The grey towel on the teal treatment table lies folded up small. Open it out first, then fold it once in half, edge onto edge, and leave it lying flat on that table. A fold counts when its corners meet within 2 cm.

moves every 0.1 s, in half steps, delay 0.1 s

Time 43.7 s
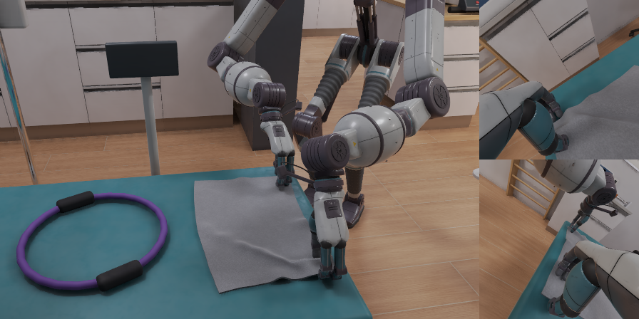C529 R535664520500600495515495401048t521517654i530586654m506586654e489614656 L549664427499600503483497599039t521474653i530415655m506416654e633605527

R501506493496500500500t500507500i500496500m500495500 L498502505t500496500i500505500m500505500
R501506493t500508500i500496500m500495500 L498502505t500496500i500505500m500505500
R501506493496500500500t500509499i500496500m500495500 L499502507t500496500i500505500m500505500
R501506493495500498500t500509499i500496500m500495500 L498502505t500496500i500505500m500505500
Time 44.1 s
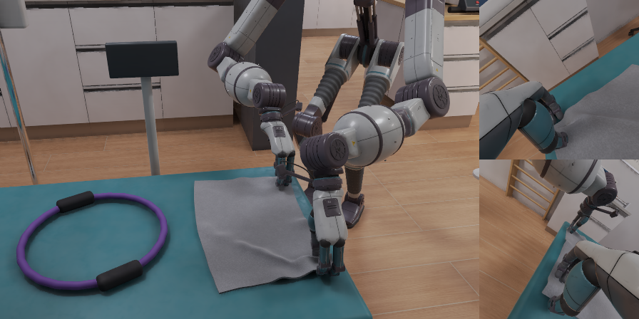C529 R535664519500600494515494401039t521520654i530581654m506579654e490614655 L548664428500600504483496599028t521469653i530421655m506422654e633605528

R501506493t500509499i500496500m500495500 L500502504503500501500t500496500i500505500m500505500
R501504493496500500500i500496500m500495500 L498500505t500496500i500505500m500505500
R503504492494500501500t501507500i500495500m500495500 L498500505t500495500i500505500m500505500
R502504495493500499500t501506500i500495500m500495500 L498500505502500499500t500495500i500506500m500505500
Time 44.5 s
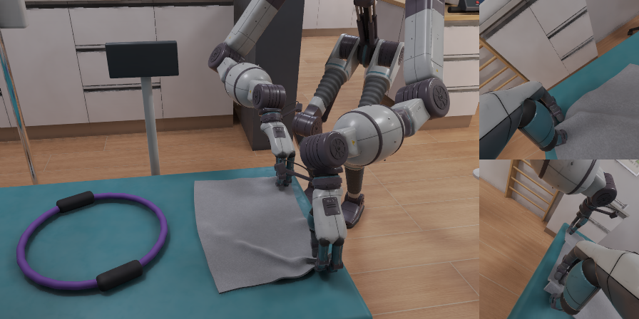C529 R535664517501600491515491402027t521527653i530576654m506573655e490615655 L548664429499600505483495598017t521465653i530427655m506428655e633606528

R502504495493500499500t501507500i500495500m500495500 L501500506503500501500t500495500i500506500m500506500e505496496
R501504493493500499500t500507500i500495500m500495500 L498500505503500501500t500494500i500506500m500506500
R501504493493500499500t500508500i500495500m500495500 L498502505503500501500t500494500i500507500m500506500
R500504496493500499500t500507500i500495500m500495500 L498502505504500500500t499493500i500507499m500507499
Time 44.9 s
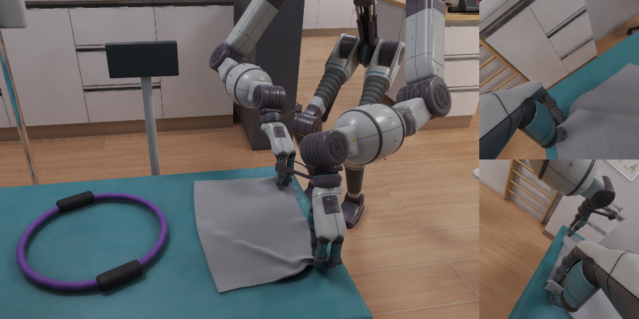C529 R535664516501599487515487402016t521532654i530570655m506567655e491615656 L548663431499600506483494598008t522461654i530433656m506433656e634605528

R501504497493500499500t500508500i500495500m500495500 L500502504t499494498m500503498
Rt500508500i500494500m500496500 Lt500484496i500511496m500507497
Rt500508499i500494499 Lt501476492i499516494m501509496
Rt500508499 Lt501473491i499517493m501510496
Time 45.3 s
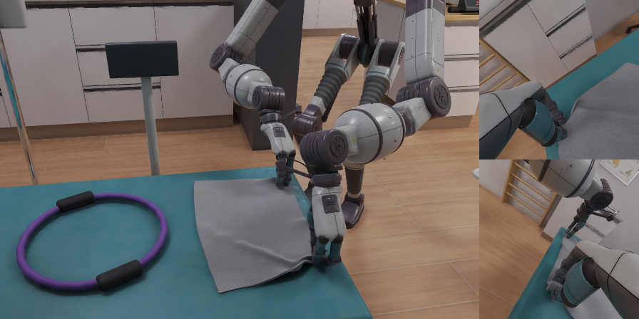C529 R535664515502599484515484402003t521539654i530564655m506562655e492616657 L548663431499600508483492598003t523460654i530437655m506436655e634606528

Rt500509499
Rt501509498i500496499m500497499
Rt502518495i499490496m500495497
R499494498t502525492i499485494m500492496 L497494499
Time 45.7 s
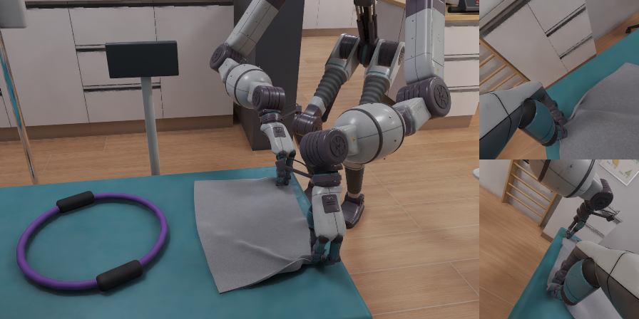C529 R535664515502599484515484402001t521541654i530562655m506561655e492616657 L548663432499600508483492598002t524459654i532439655m506437655e634606528

R494470496t502525491i499484493m501492495e484488494 L493470499
R488446493e475482490 L488446499
R486436494m501493496e476480487 L485434501
R491444495e481484489 L487446500
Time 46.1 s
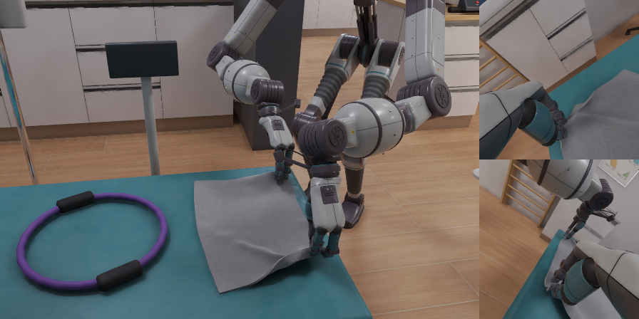C529 R534656514502599484515483403000t522543654i533562655m506561655e489614656 L546655432499600508483492598001t523459654i532439655m506437655e634605527

R495470498 L493472499
hold
L500500500
hold
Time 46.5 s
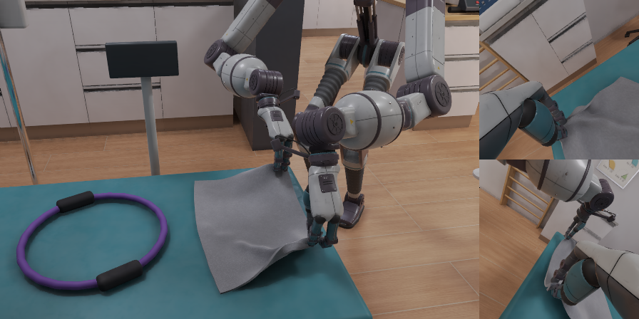C529 R533651514502599484515484402000t522543654i533562655m506561655e486612655 L545650432499600508483492598001t523459654i532439655m506437655e632603525

hold
hold
hold
R496460495509500500500 L497462499496500500500
R492420493519500502500 L496420500488500499500
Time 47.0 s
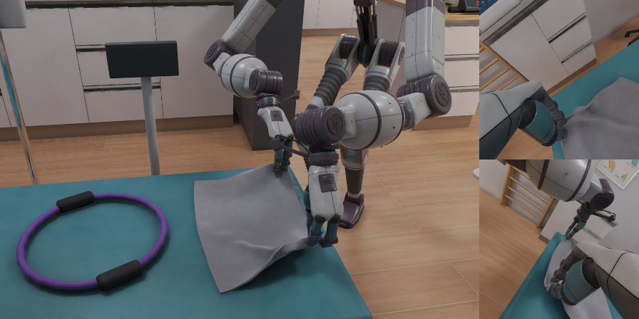C529 R533651514502599484515484402000t522543654i533562655m506561655e486612655 L545650432499600508483492598001t523459654i532439655m506437655e632603525

R491394491522498505500 L494396501483500497500
R492392493527498505500 L495394503482500495500e508482480
R491388491529498504500e469438408 L496390500480500496500e508476476
R496388493527498505500e475436408 L498392501483500497500e506476479
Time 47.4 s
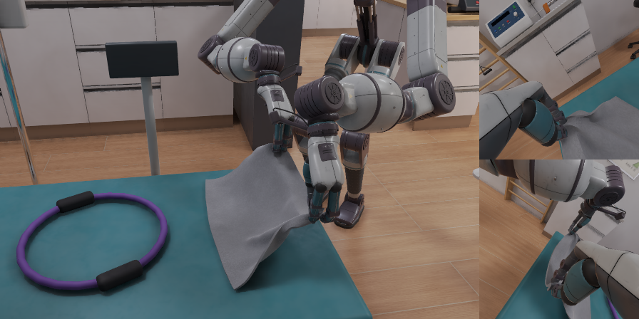C529 R531631513500600499516499401000t522543654i533562655m506560654e481603641 L544630431500600497483503599001t524459654i532439655m506437655e634600523

R505390496521498506500e485442418 L505396502487500500500e508478480
R515394499514500506500e491448427 L512398503490500503500
R523398502508500507500 L522402505493500504500
R528402502504500509500 L527404505495500504500
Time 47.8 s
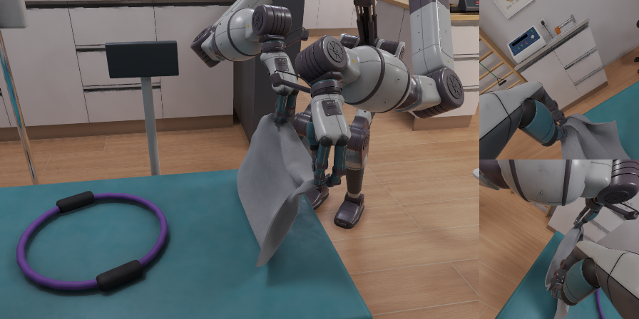C529 R531608513496599513516513402000t522543654i533561655m506560654e477591624 L545607432500599485483514597001t524459654i532439655m506437655e637596518

R529406504504498509500 L529406506496500506500
R526418503504498509500 L525420506496502506500
R506466499 L507468501498502505500e509490491
R488516497502500504500 L485520496
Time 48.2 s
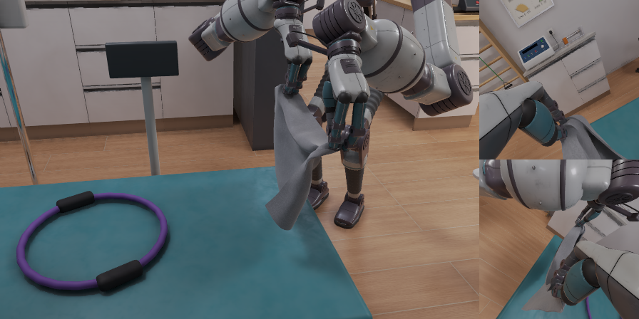C529 R537588514489598515516517403000t522543654i533561655m506560654e477582612 L550587433495598481483518597001t524459654i532439655m506437655e640593515

R473548495 L473550495
R472554493 L471554496
R473552495 L475552494
R470550497 L471550496
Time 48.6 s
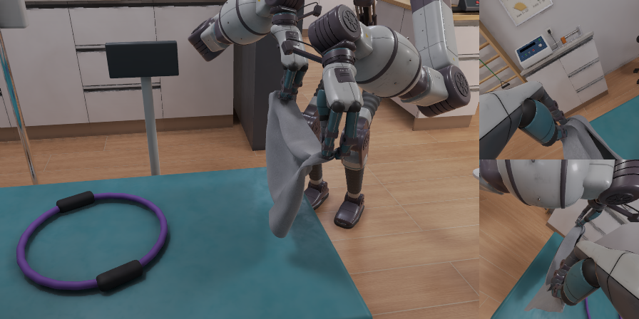C529 R533595513488598516516518403000t522543654i533561655m506560654e477584615 L546595432495598482483517597001t524459654i532439655m506437655e638594517

R460556495499502503500 L460556495498500501500
R449564492499504503500e489510532 L449562492496500502500e470510512
R439568490500506504500t502524492 L440568491495500504500e464508513
R432568489500506504500 L435568490495500504500e456508515
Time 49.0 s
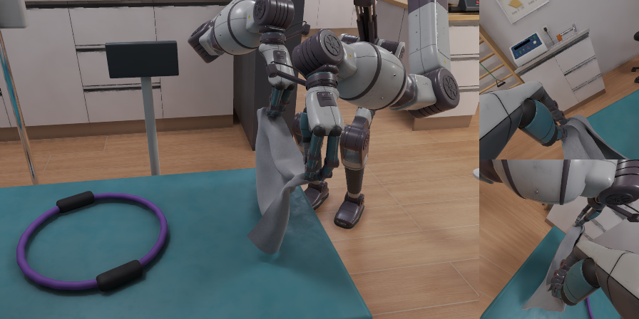C529 R524607512487598516514518403000t522543654i533561655m506560654e475587622 L538607430494598481483517597001t524459654i532439655m506437655e633597519

R429568488501506506500 L429568490495500504500e448508517
R428568489501506506500 L428568489494500505500e446504517
R429568488499506507500 L429568490e444500518
R429568488499506507500 L429568490495500504500e442496517
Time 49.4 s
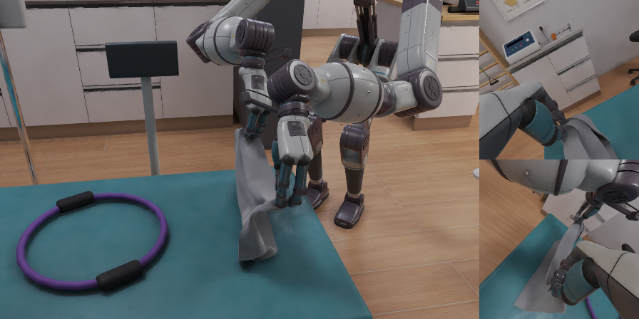C529 R509622509484597519509520402000t522542654i533561655m506560654e473589627 L523622428492597479482519596001t524459654i532439655m506437655e622598523

R429570488499506507500 L429570490494500505500
R431566487500506504500 L431568491494500505500
R451564491504504503500 L451566495492500502500
R477558494506502499500 L475558499490500498500
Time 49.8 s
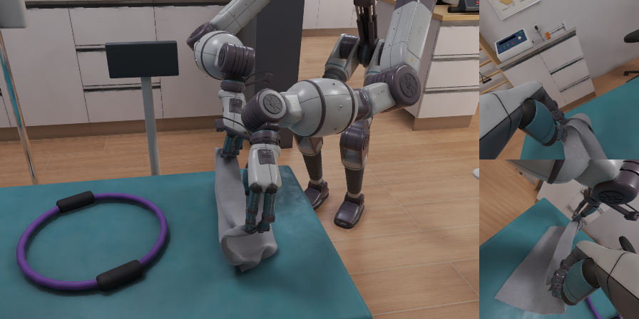C529 R494637506481596520504521402000t522542654i533561655m506560654e473591630 L507637426489597476482521596001t524459654i532439655m506437655e607596526

R513544498510498493500 L512544505489500492500
R538530501513494489500 L538530510489498487500
R555522502515492486500 L553522512488498486500
R558522505515492486500 L554522514490498485500
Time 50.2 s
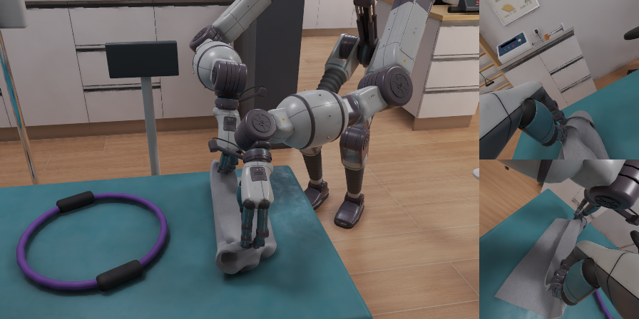C529 R494647506485595527506528404000t522542654i533561655m506560654e477593627 L508646426495595469483529594001t524459654i533438655m506437655e606598529

R551520504514492487500 L550520511491498487500e538518501
R542516504513494489500 L540518509492498488500e531512500
R525508501508496494500 L525510506
R510502502 L508504503498498496500
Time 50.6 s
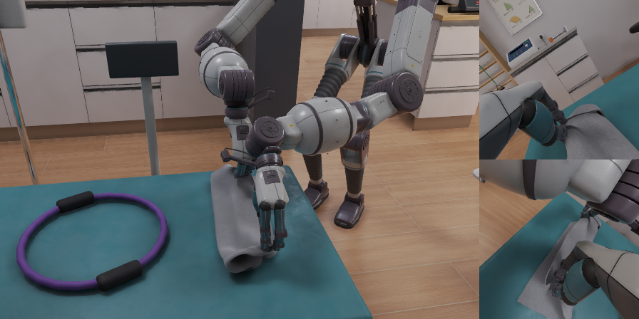C529 R506651507492593536514537408000t522542654i533561655m506560654e481594622 L519650428505593463485538591000t524459654i533438655m506437655e614603530

hold
hold
hold
L500500500
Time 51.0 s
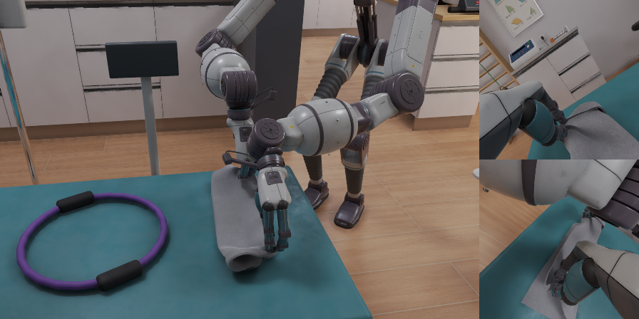C529 R507652508493592538515538409000t522542654i533561655m506560654e482594621 L520651429507592462484539591000t524459654i533438655m506437655e615603530

hold
hold
R507468501497500499500e488490503 L506468499507496501500
R515432504494500501500e480482505 L513432498512494501500
R518406505492500502500e478480506 L519404497514492502500
